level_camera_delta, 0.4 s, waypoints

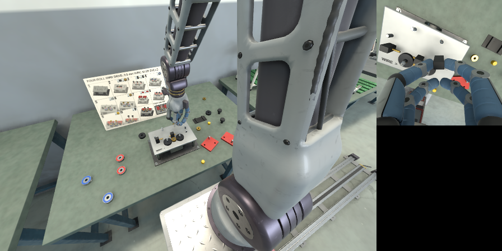R -43 425 417, 0 100 1, 65 -1 76, 14, tips 19 -15 147, 18 15 146, -18 8 144, -18 -8 144. Base. Head -24 48. Camera 593, 0 74 67, 100 0 0

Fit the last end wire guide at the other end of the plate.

R542526482499550501486t500505498i500493498m500501500r500499500 B500500500 E499500
